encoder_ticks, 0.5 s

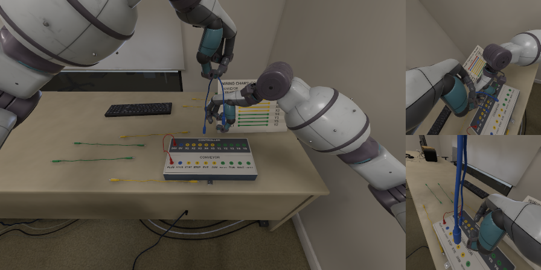R joints 79 43 -43 118 72 -75 32, 650 -44 249, -21 31 -93, 83 56 0, 12, tips 24 35 133, 26 81 135, 8 54 93. L joints 115 32 -57 120 74 -94 47, 608 -34 460, 0 -1 -100, -82 58 0, 0, tips 24 -47 134, 29 -63 135, 9 -56 78. Torso joints 414. Base. Head 0 45. Camera 225 0 628, 71 0 -71, 0 -100 0
2950,2535,1554,3394,2864,1198,2417,12,24,35,133,26,81,135,8,54,93,3359,2410,1400,3418,2891,977,2588,0,24,-47,134,29,-63,135,9,-56,78,414,0,0,2048,2047,2561

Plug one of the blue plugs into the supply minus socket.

2944,2528,1553,3400,2856,1204,2428,12,24,36,133,26,81,135,8,55,92,3359,2410,1400,3418,2891,977,2588,0,25,-52,131,29,-59,133,9,-56,78,414,0,0,2048,2048,2561
